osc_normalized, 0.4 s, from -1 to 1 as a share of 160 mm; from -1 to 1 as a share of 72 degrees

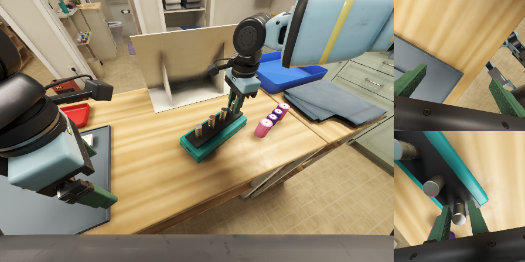R 567 -127 85, -1 0 -100, 96 28 -1, 29. L 307 185 146, 0 0 -100, -75 -66 0, 110. Base. Head 0 51. Camera 215 0 384, 63 0 -77, 0 -100 0

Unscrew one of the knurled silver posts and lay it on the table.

[0.000, -0.001, 0.001, 0.000, 0.000, -0.109, 0.47, 0.000, 0.000, 0.000, 0.000, 0.000, 0.000, -1.00, 0.000, 0.000, 0.000, 0.000, 0.000]
